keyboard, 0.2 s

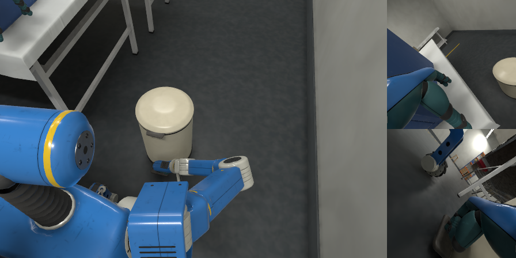R -139 1164 513, -18 96 23, -95 -23 23, 0, tips 21 44 80, 18 45 124, 6 44 74. L -460 415 593, 0 100 0, -24 0 -97, 96, tips 15 12 123, 21 -106 124, 4 -106 125. Base. Camera 1220, 2 84 55, 100 -3 0

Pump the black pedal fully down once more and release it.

R> f3
